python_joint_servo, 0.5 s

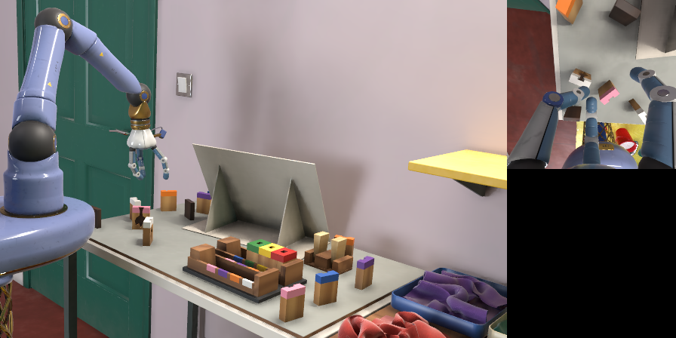R joints -53 28 -46 113 27 44 107, 481 111 165, 9 0 -100, -42 -91 -4, 47, tips 0 -12 147, 61 35 147, -11 6 147. Torso joints 575. Base. Camera -631 -1349 574, 73 65 -20, 68 -74 6
arm.servo_j([-0.924, 0.496, -0.801, 1.974, 0.477, 0.771, 1.873])
arm.gripper.move(0.047)
arm.move_thumb(0.000, -0.012, 0.147)
arm.move_index(0.061, 0.035, 0.147)
arm.move_middle(-0.011, 0.006, 0.147)
torso.move(0.575)
base.move(0.000, 0.000, 0.000)

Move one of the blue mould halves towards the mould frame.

arm.servo_j([-0.769, 0.785, -0.782, 1.535, 0.631, 0.941, 2.086])
